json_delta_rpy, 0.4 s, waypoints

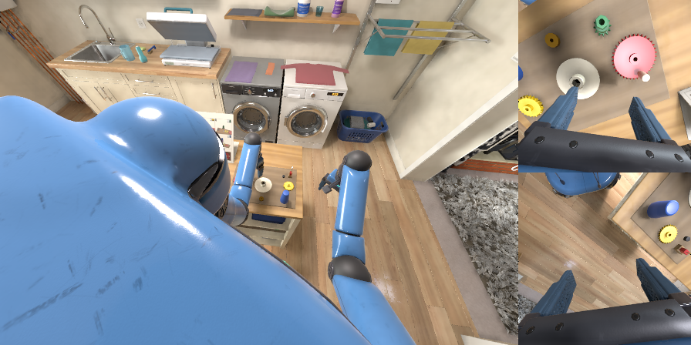R 525 92 238, 0 0 -100, 0 100 0, 94. L 425 472 113, 0 0 -100, -7 100 0, 80. Base. Camera 79 53 886, 38 42 -83, 74 -67 0

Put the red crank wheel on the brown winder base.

{"right": {"position": {"x": -0.3, "y": 0.2, "z": 0.1}}, "left": {"position": {"x": -64.4, "y": 46.0, "z": -35.3}, "rotation": {"roll": -0.2, "pitch": -0.1, "yaw": 16.1}, "grip": 0.44}, "base": {"forward": 0.1, "left": 0.1, "turn_left": 0.0}}
